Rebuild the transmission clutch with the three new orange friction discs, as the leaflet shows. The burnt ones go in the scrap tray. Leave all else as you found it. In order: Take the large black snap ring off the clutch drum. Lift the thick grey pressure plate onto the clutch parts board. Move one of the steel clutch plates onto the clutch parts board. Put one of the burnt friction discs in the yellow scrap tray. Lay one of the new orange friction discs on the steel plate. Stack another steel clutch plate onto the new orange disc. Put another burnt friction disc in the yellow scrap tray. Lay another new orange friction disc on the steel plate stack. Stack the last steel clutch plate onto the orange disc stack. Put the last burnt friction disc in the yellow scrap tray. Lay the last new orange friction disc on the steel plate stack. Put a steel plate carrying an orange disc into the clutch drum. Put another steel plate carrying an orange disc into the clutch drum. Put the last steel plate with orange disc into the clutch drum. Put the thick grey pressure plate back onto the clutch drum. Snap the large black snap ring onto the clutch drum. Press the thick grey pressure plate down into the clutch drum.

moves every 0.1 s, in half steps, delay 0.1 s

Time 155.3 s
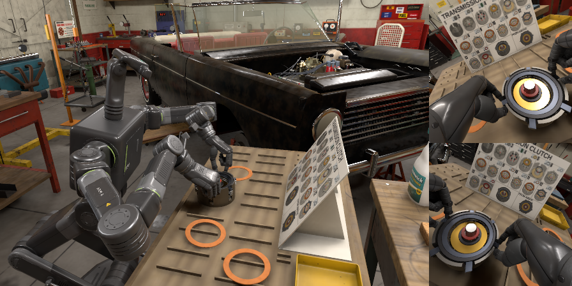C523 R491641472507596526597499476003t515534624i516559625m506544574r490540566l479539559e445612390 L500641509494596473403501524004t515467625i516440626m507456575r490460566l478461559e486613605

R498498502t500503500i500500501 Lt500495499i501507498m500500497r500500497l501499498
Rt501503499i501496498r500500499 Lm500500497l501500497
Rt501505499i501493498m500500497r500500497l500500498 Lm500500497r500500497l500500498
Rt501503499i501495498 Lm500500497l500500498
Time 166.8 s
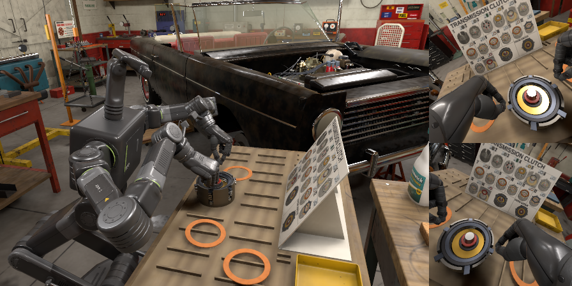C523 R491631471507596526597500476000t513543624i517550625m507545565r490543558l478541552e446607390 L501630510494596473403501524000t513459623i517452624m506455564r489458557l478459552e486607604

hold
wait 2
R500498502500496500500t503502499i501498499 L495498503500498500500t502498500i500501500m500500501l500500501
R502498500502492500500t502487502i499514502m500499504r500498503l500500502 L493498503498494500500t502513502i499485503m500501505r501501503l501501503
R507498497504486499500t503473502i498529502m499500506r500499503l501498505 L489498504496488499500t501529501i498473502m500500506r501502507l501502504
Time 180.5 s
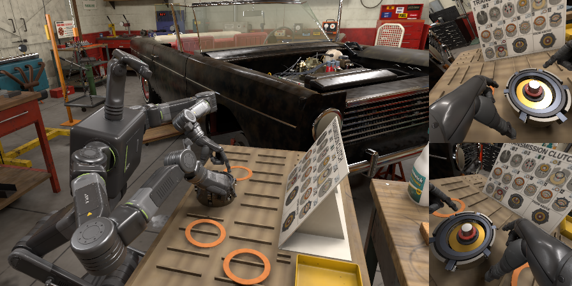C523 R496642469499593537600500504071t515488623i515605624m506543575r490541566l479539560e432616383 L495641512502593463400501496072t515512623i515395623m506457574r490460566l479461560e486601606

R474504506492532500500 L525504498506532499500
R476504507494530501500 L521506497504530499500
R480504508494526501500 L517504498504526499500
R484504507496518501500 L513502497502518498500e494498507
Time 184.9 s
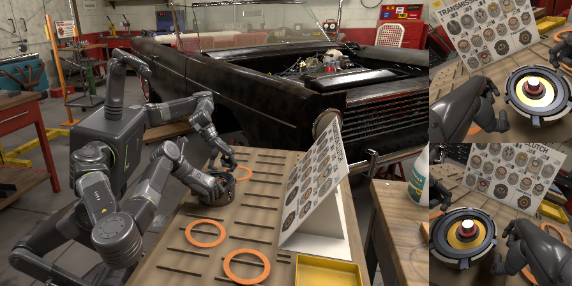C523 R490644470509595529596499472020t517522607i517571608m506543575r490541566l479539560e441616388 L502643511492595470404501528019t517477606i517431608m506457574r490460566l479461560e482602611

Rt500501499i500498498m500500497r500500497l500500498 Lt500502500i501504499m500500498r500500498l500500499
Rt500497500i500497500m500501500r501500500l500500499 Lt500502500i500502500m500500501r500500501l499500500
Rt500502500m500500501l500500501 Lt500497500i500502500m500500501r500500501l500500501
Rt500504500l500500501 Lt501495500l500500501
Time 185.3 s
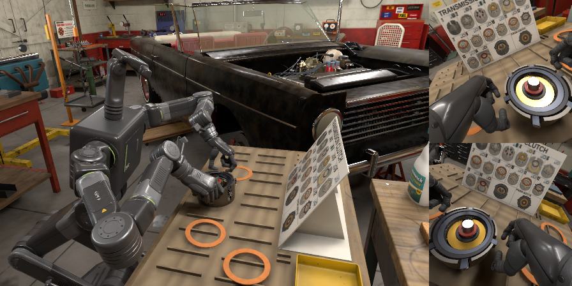C523 R490644470509595529596499472015t517525606i517567607m506543573r490540565l479539558e441616388 L502643511492595470404501528016t517476607i518435607m506457573r490460565l479461559e482602611

Rt501504500 Lt501495500
Rt500502499i500497499r499500499 Lt500498499i500503499m500500499r500500499l500500499
Rt500501500i500500499r499500500 Lt500497498i501506498m500500497r500500497l500500497
Rt500501500i500498499 L498500500t500501500i500501500m500499500r500499500l500500499
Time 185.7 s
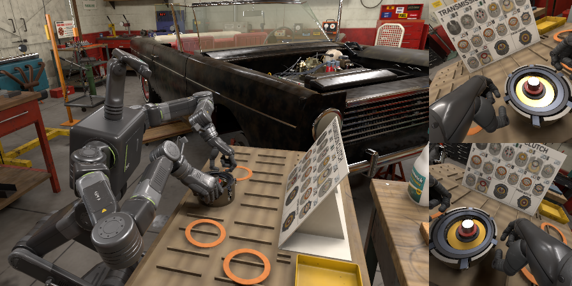C523 R490644470509595529596499472011t517528606i517565608m506543574r491541566l479539560e441616388 L502643511492595470404501528011t518472607i518435608m506457574r490460566l479461560e482602611

R497498503i500501500 Lt500500501i499498501m500500501r500500501l500500501
R499498506 L498500498i499497501m500500502
R499498506 L497498495
R501498506 L497498495
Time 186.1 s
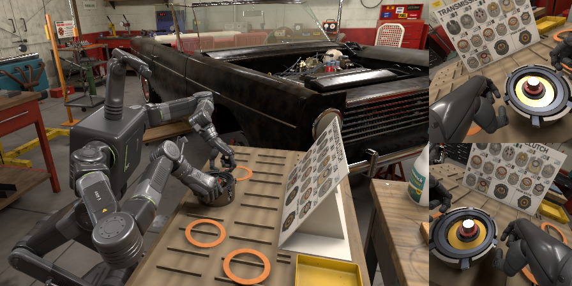C523 R490644471509595529596499472009t517530606i518564607m506543574r490540566l479539560e442617388 L502644511492595470404501528010t517471607i518436608m506457574r490460566l479461559e483602611

L497498495
R499498504 L497500495
R499498504
L497498497
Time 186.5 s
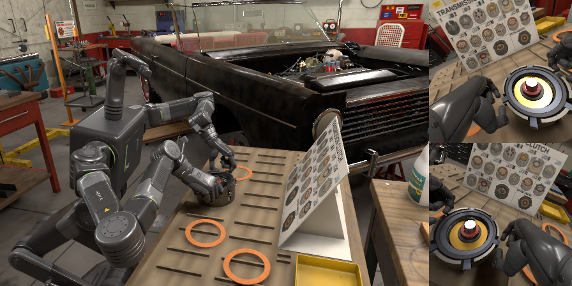C523 R490644472509595529596499472009t517530606i518564607m506543574r490540566l479539560e443617389 L502644510492595470404501528010t517471607i518436608m506457574r490460566l479461560e483603610

hold
hold
hold
R499498504 L498498500
R501498506 L497498495
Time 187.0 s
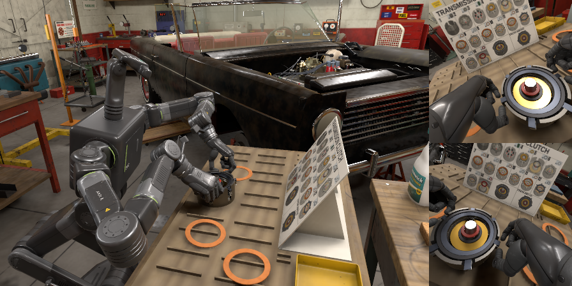C523 R490644472509595529596499472009t517530606i518564607m506543574r490540566l479539560e443617389 L501644509492595470404501528010t517471607i518436608m506457574r490460566l479461560e484603609

R500498508 L495498493
R500498508 L495498495
L497498497
hold
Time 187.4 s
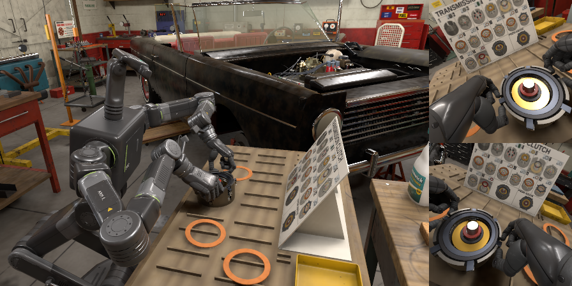C523 R490644473509595529596499472009t517530606i518564607m506543574r490540566l479539560e445617390 L501644508492595470404501528010t517471606i518436608m506457574r490460566l479461560e484603608

hold
Rt501502501i500498501 Lt501497500i500503500
Rt501505500i500496500 Lt501495500i500505500
Ri501495500 Li501505500
Ri501494500 Li501505500
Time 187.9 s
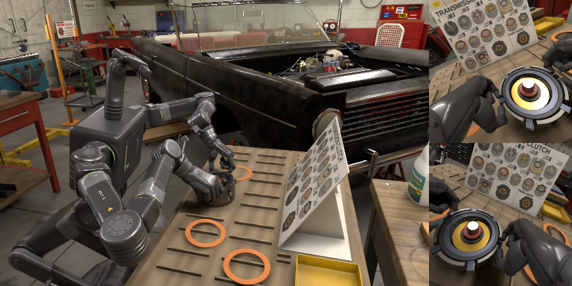C523 R490644473509595529596499472007t516532607i518563608m506543574r490540566l479539560e445617390 L501644508492595470404501528006t516468607i518438608m506457574r490460566l479461560e484603608

Li501505500
Rt501502500i500495499 Lt501498500
Rt501500499i500497498 Lt501500500i500502499
Rt501502498i501495497m500500498r500500498l500500498 Lt501500499i500503498m500500499
Rt502505497i502492496m500500497r500500497 Lt501496497i501507496m500500497r500500497l500500497
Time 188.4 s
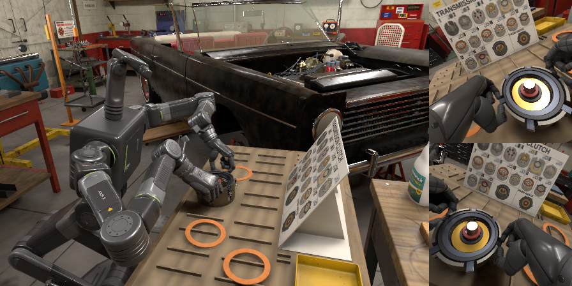C523 R491644473509595529596499472003t517534606i518559608m506543574r490541566l479539559e445617390 L501644508492595470404501528002t516466607i518441609m506457574r490460566l479461560e484603608

Rm500500497l501500497 Lt502495497i502508496l501500497
Rm500500497r500500497 Lm500500497r500500497
Rt501504499m500500497r500500497l501501497 Lt501496499m500500497r500500497l501499498
Ri501495498m500500497 Lt501495498m500500497r500500497l500500498
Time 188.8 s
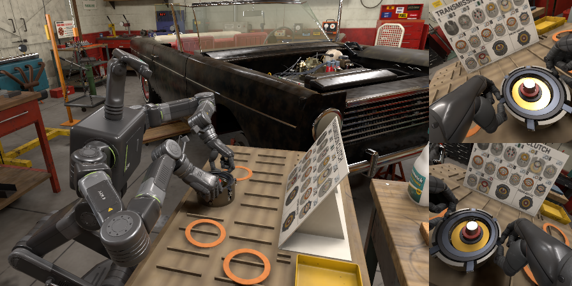C523 R491644473509595529596500472000t518536605i519556607m506543571r490541563l479539556e445617390 L501644508492595470404501528000t517465605i519443607m506456571r490460563l479461557e484603608

Rt501504499m500500497r500501497l500500498 L495496497m500500497r500500497l500500498
R499494504i501494498m500500497l500500498 L493494496i501506498m500500497r500500497l500500498
R499492504t500505498m500500497r500501497l500500498 L493492496i501506498m500500497r500499497l500500498
R499490504m500500497 L495490497
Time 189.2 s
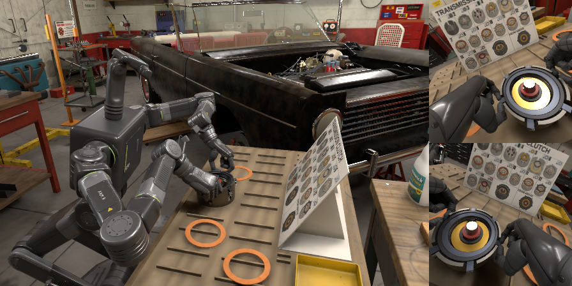C523 R491644473509595529596500472000t518537605i519555608m506543566r490542559l479540553e445617390 L501644508492595471404501528000t518464605i519444607m506456567r490460559l479460554e484603608

R499488506m500501498r500501498l500501499 L495488497t501495498i501506497m500500497l500499498
R499488506t500504499i500496498 L495488497m500499498r499499499
R499490506t500502499i500497498l499501500 Lm500499498
Ri500498499m500500501r500500501 Lt500496498i500504498m500499499r500499499l500499499
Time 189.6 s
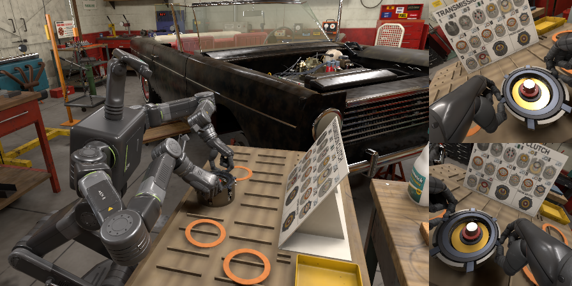C523 R491643473509595529596500472000t517537606i519555608m506544564r490543557l479541552e445616390 L501643508492595471404501528000t518464606i519445608m506456563r490459557l479459552e484602608

Rt501501499m500500503r500499502l500500502 L497492497t500497498r500499499
R499494504i500499499m500500504r500499503l500499503 Li500503499m500500501r500499500l500499501
Rt501501499m500500504r500499504 Lt501498499m500500502r500500502l500500502
Rt501500500m500500504l500499503 Lm500501503l500501502
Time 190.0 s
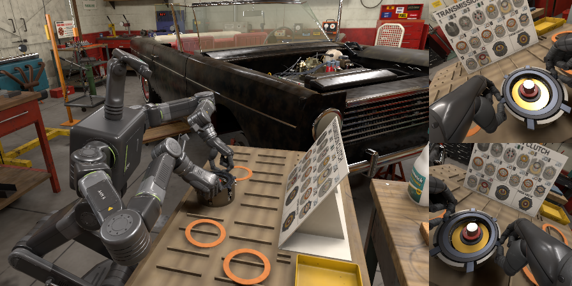C523 R491643473509595529596500472000t517536606i519555608m506544567r490542559l479540554e445616390 L501642508492595470404501528000t517464606i519445608m506455563r490457556l479458552e484602608

Rt501501499i500498499m500500503r500499503 Lm500501503r500501503l500501502
R499494504t501504498i501496498r500500501 L497494497t501494497i501505497
Rt501507496i501493496m500500498r500500498l500501498 Lt502492496i502507496m500499500r500500499l500500499
Rt502508496i502492496m500500497 Lm500499498l500499498
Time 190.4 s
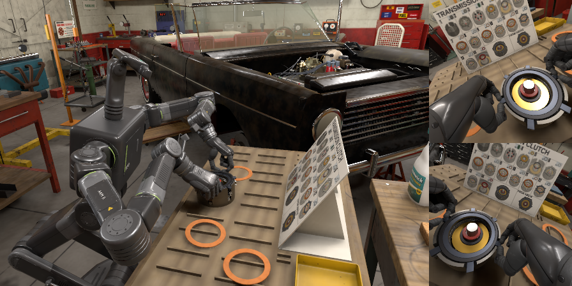C523 R491643473509595529596500472000t517537606i519555608m506544570r490541562l479540556e445616390 L501642508492595471404501528000t517464606i519445608m506456566r490458560l479459554e484602608

Rt502508496m500500497r500500497l501501498 Li501508496r500499498
R497492505m500500497r500501497l500501498 L495492497t501492496m500500498r500499498l500499499
R497490505t501508496m500500497l500501498 L495490497
R496488507i501492495m500500497r500501498l500500498 L496490499
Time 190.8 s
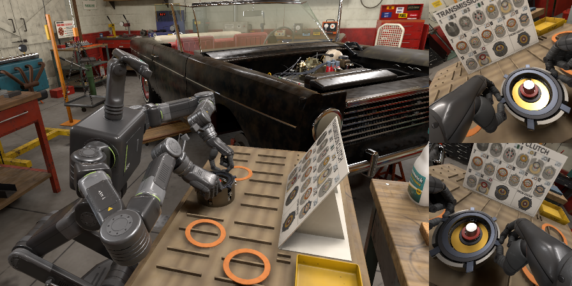C523 R491643472509595529596500472000t518537606i520554608m506544566r490542558l479541553e445616390 L501642508492595471404501528000t517463607i519446608m507455564r490457557l479458552e484602608

R499488506 L497488497
Rm500501498r500501498l500501499 Lt502491495m500499499l500500499
R500494508l500501499 Lt501492496i502509494
Ri499491495
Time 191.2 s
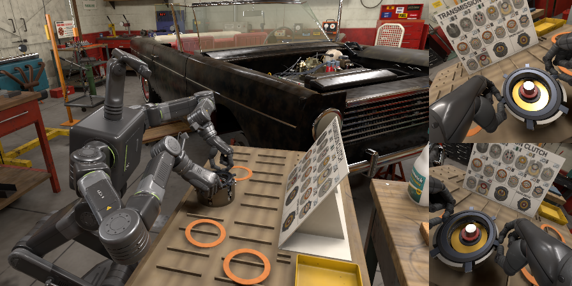C523 R490641472509595529596499472000t517537605i521555608m506545563r490543556l478542551e445615390 L501641508492595471404501528000t518463605i518444610m507454564r490457556l478458551e484601608

hold
hold
hold
Rt501505499
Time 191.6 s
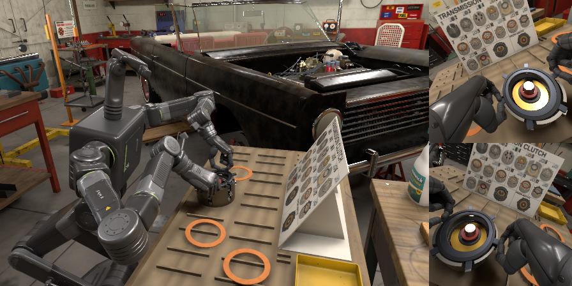C523 R490641472510595529596499471000t517541603i520550606m507545562r490543556l477542551e445615390 L501641508492595471404501528000t518463605i519446609m507454563r490457556l478458551e484601608

hold
R500502510i501496499 L497504497
R500498502500500500500 L500498502500500500500
Rt501504499
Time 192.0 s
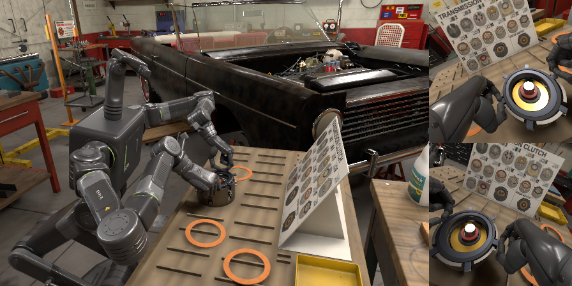C523 R490641472510595529596499472000t517542604i521549606m507545562r490543556l477542551e444615390 L501641508492595471404501528000t518463605i519446608m507454563r490457556l478458551e484601608

Rt501505499i500495498
Rt502506498
hold
Rt502503500i500497498m500500501r500500501 Lt500494498i502508495
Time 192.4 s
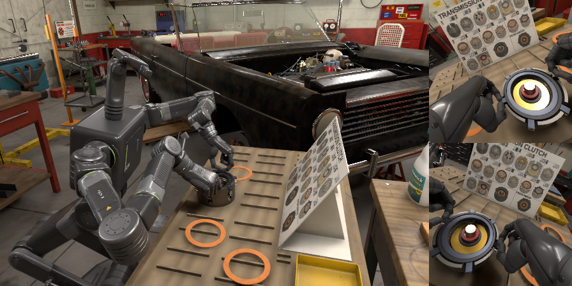C523 R491641472510595529596499472000t516544604i521549607m506545562r490543556l478542551e445615390 L501641509492595471404500528000t518462605i519445609m507454563r490457556l478458551e484601608

Rm500500502l501499501 Lt500495499i501507495
Rr500500502 Lt500496499i501507495
Ri499497498m500499502r500499502l501499502 Lt500497499i501506496
Rt502502500 L498498500i501505497
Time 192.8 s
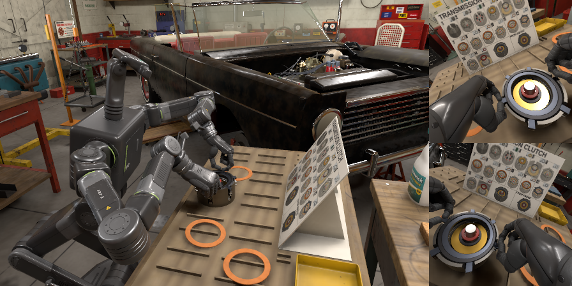C523 R491641472510595529596499472000t516544605i521549607m506545564r490543557l479541552e445615390 L501641509492595471404501528000t518462605i519445609m507455563r490457556l478458551e484601608

R498500500t502499500i500500498m500499503r500499502l500499502 Lt500499500i500502499
Rt501493501i499508500m500501504r500499505l500499504 L498500500t500501500i500499500
R496504501t501487502i498513500m500500504r500499506l500499505 L498504500
R496506501t501487503i498512501m500500507r500499505l500499505 L496506501t500502500i500498499
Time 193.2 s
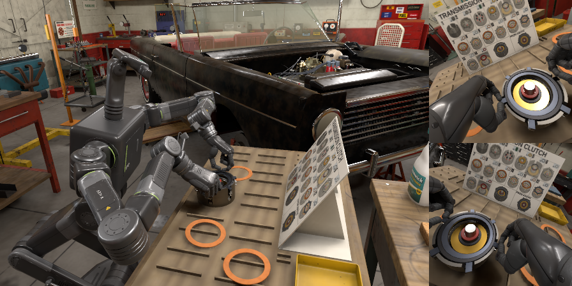C523 R491641472510595529596499472000t517540605i519554607m506544568r490541562l479540556e444616390 L501641509492595471404501528000t518463605i518444610m507454563r490457556l478458551e484601608

R496510501r500499503 L496508501t500503500i500498499
R498510502t500497500 L498510502t500505501i499496499m500500501
R498508502r500500501 L498510500t500508502i499491499m500501505r500502505l500502504
R498504502t500500499 L498508500t500508503i499491498m500501506r500503506l501503505
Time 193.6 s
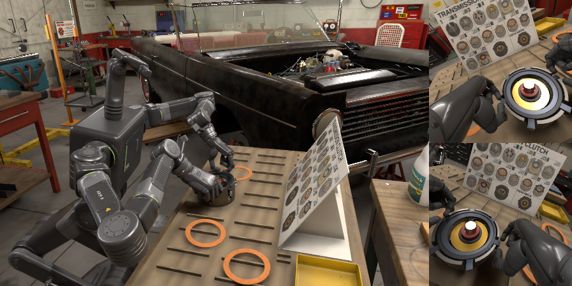C523 R490644472510595529596499472010t518529607i518564608m506544574r490540566l479539559e444617389 L501643509492595471404501528004t518466605i518440609m507455563r490457556l478458551e484602609

Lt500504501i500496499m500500506r500502506l501502506
Lm500500506r500500505l500501505
Lt500499499i500502500m500501505
Lr500500502l500500502
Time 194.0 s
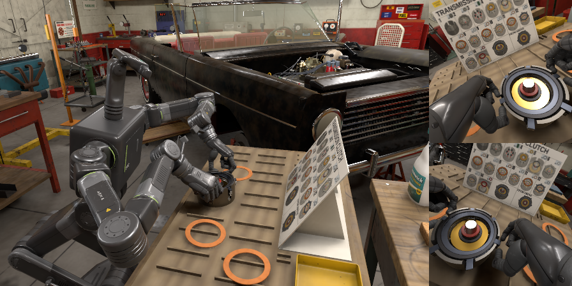C523 R490644472510595529596499472010t518529607i518564608m506544574r490540566l479539560e444617389 L501644508492595471404501528012t518472607i518434608m507456572r490460564l479461558e484603608

Li500501500r500500501
L498498500
R499496504 L496496499
R501494506 L495494497
R503492507 L495494497
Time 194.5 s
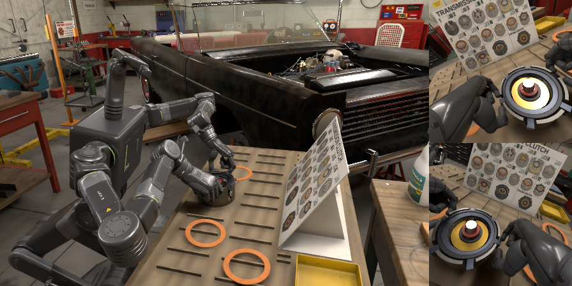C523 R490644472510595529596499472010t518529607i518564608m506544574r490540566l479539560e444617389 L501644508492595471404501528010t517471606i518435608m507457574r490460566l479461559e484603608

R501494504500498500500 L495494497500498500500
R500496502
hold
hold
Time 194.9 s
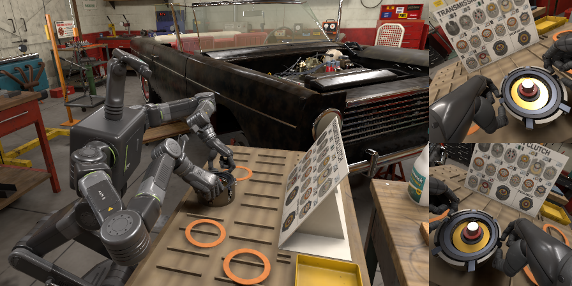C523 R491643473509595529596499472010t517529607i518564608m506544574r490540566l479539560e445617390 L500643508493595471404501527010t516471606i517435608m507457574r490460566l479461559e485602608

Rt501505500i501495500 Lt502496500i501505500
Lt501496500
Ri501494500 Li501506500
Ri501495499 Lt501496500i501506499
Li501507499
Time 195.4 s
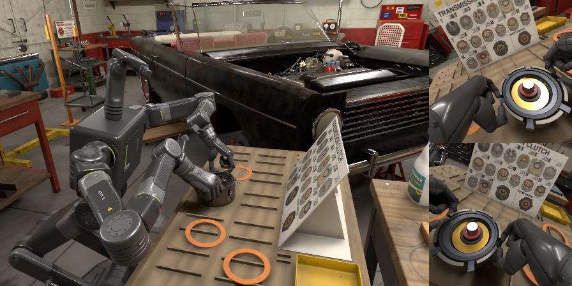C523 R491643473509595529596499472004t517533607i518560609m506544574r490540566l479539560e445617390 L501643508493595471404501526007t516469607i518437609m507457574r490460566l479461559e485602608

Rt500502500
Rt500503500i500497499 Lt502497499
hold
Rt501500499i501497498
Rt501502498i501494497m500500497r500500497l500501498 Lt501497500
Rt501504497i501492496l501500497 L493498496
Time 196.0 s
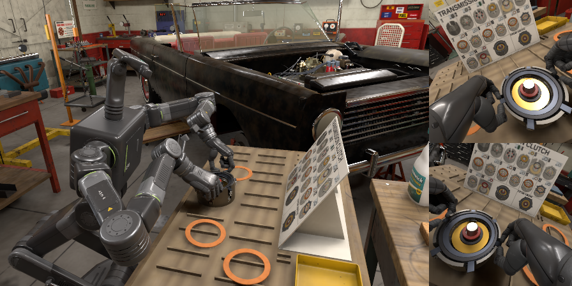C523 R491643473509595529596499472002t517535607i518559609m507544574r490540566l479539560e445617390 L501643508493595471404501526003t516466606i518440609m507457574r490460566l479461559e484602608

R498496502t501505497m500500497r500500497l501500497 Lt501499500i500503498
Ri501494497m500500497r500500497l501500498 L495498497t501500499i501505497
Rt501506498i501494497m500500497r500500497l500500498 Lt501497498i501507497m500500497r500500497l500500498
Rt501504499i501495498m500500497r500500497l500500498 Lt502496497i502508496l501500497
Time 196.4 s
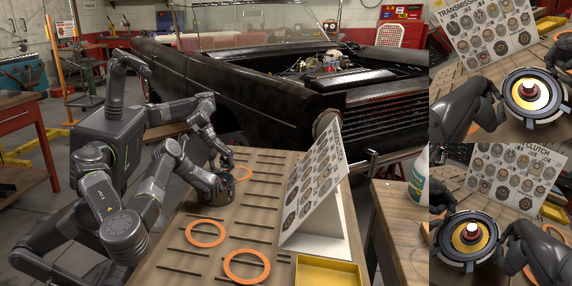C523 R491643473509595530596499472000t517535606i519556608m507544570r490540562l479539556e445617390 L501643508493595471404501526001t516465606i518441608m507456574r490460566l479461559e484602608

Rm500500497r500500497l500500498 Lm500500497r500500497
Rt501505498i501494497m500500497l500501498 Lt502495498m500500497r500500497l501499497
Rm500500497r500501498l500501498 Lt501495498m500500497
Rm500500497r500501498l500501498 Lm500500497r500500497l500500498
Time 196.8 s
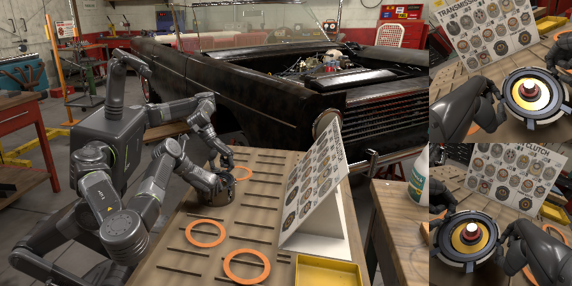C523 R491643473509595529596499472000t517535606i519556608m507544567r490540559l479539554e445617390 L501643508493595471404501526000t517465606i519442608m507456570r490460562l479461557e484602608

Lm500500497r500499497l500500498
Rt501504498i501495497m500501498r500501499l500501499
Lm500500497r500499497l500499498
Rr499502499l500501499 L494496499
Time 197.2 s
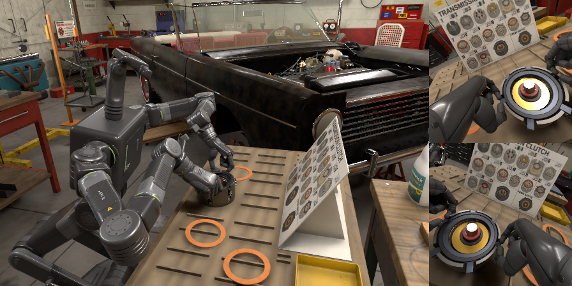C523 R491643473509595529596499472000t517535606i519556608m507545563r490541557l479541552e445617390 L501643509493595471404501526000t517464606i519442608m507456566r490459558l479460553e484602608

R498498502
R497494503 L495492497m500499498r499499499l500499499
R497490503t501505498 L495488497
R498488502t501504499i501495498 L495486497i501507497r500498499
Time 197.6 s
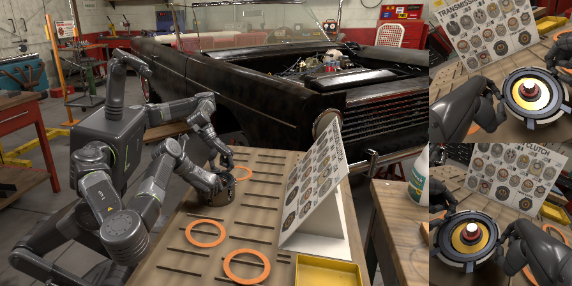C523 R491643473509595529596499472000t517535606i519556608m507545563r490543556l478542551e445616390 L501643509493595471404501526000t517464606i519443608m507456564r490458556l479459552e484602608

R498488502t501505498 L495486497
R498490502
R498494502t500500501i500502501m500499506r501498505l500498504 L495492497t501497499i500506497
Rm499498512r501497510l500497509 Lt500501502i499497501m500501506r500502505l500501504
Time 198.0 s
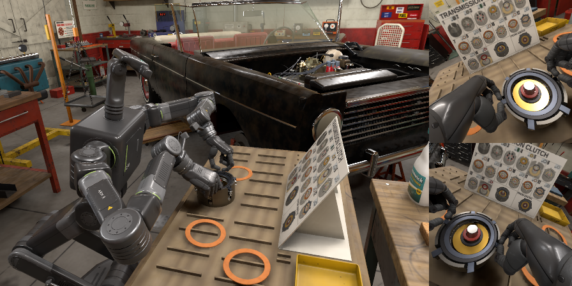C523 R491641473509595530596499473000t518539604i519552606m507545562r489543556l478542551e445616390 L501641508493595470404501527000t518461604i520446607m507455562r490456555l479459551e484601608

Rl500498508 Lm499501512r500503511l500502508
hold
L500500502t500501501r500501505
Ri499501500
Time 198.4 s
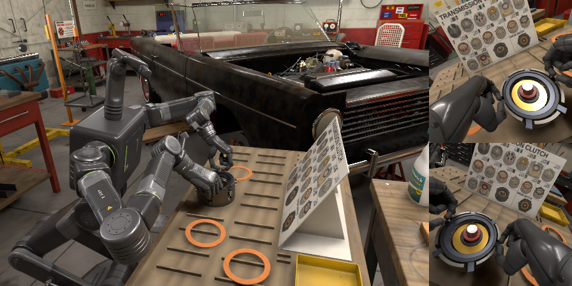C523 R491641473509595530596499472000t518537606i519556608m506543574r490540565l479539559e445616390 L500640508493595471404501527000t518462606i519444608m506457573r490459565l479461558e484601608

Lt499502501
Rt500498500i499504500 Lt499505501i499496501
Rt500493502i499508500 L500500502t499510501i498491500
R500496500t500493501i499508500 Lt500511501i498490500
Rt500494501i499504500 L502500502t500509501i498489501
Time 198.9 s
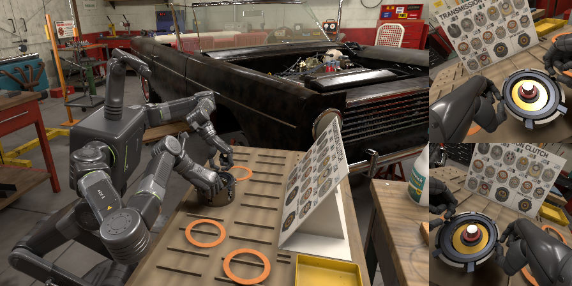C523 R491641473509595530596499472000t518536606i518559608m506543574r490540566l479539560e445616390 L500640508492595471404501527000t517464606i519443607m506456574r490460566l479461559e484601608

R500498500t501496500 L500502502t500506501i500498501
R498504500t500498499i500499500 L500504502t500501500i500502500
R498508500 L498508502t500497500
R500508502t500501499 L498510502t500496500
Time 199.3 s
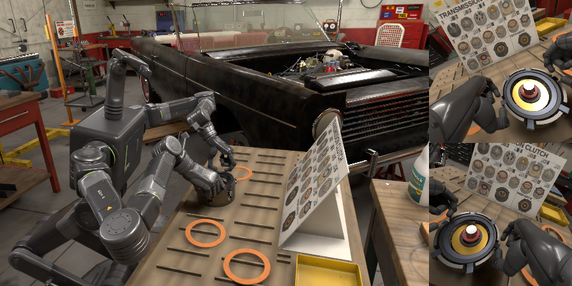C523 R491641473509595530596499473010t518529607i518564608m506543574r490540566l479539560e445616390 L501641508492595471404501527014t517474607i517434608m506456574r490460566l479461559e484602608

R500508502t500501500 L498508502t500497500
R498508502 L498506502i500501500
R498508502 L498506500
R498504502
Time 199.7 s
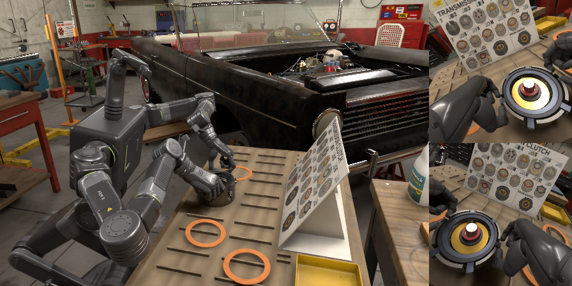C523 R491643473509595530596499473009t517530606i518564608m506543574r490540566l479539560e445617390 L501643509492595471404501527010t517470607i518435608m506456574r490460566l479461559e484603608

R498502502 L498500500
Lt500499500
hold
hold
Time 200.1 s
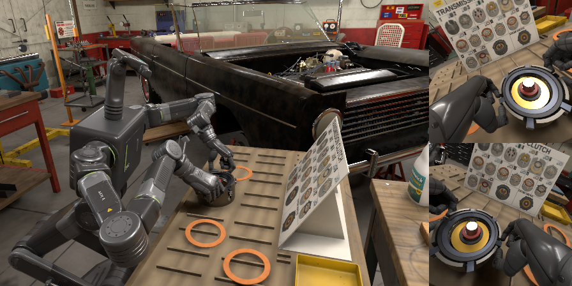C523 R491644473509595530596499473009t517530606i518564608m506543574r490540566l479539560e444617390 L501644508493595471404501527009t517470607i518435608m506456574r490460566l479461559e484603608

R500498500500498500500t500505500i500495500 L498498502500498500500t501496500i501505500
R502496498
R502496498500498500500i501495500 L498498502500498500500i500505500
Rt501500500 Li500505500
Rt501500499i501498499m500500499l500500499 Lt500498499i500501499
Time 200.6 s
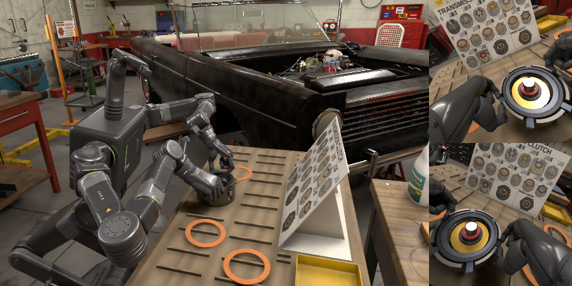C523 R491644473509595530597499474002t517534607i518559608m506543574r490540566l479539560e444617389 L501644509493595471403501526003t517467607i518440609m506456574r490460566l479461559e484603608

Ri500498500m500501500l501500500 Lt500497499i500500499
Rt500504500
R498498502t500501500i500499500 Lt500501500i500502500
Rt500503499i500497498m500500498r500500498l500500499 Lt501499499i501504499m500500498r500500499l500500499
Rm500500497r500500497l500500497 Lt501500499m500500497r500500497l500500497
Rm500500497 Lt501498499i501504498m500500497
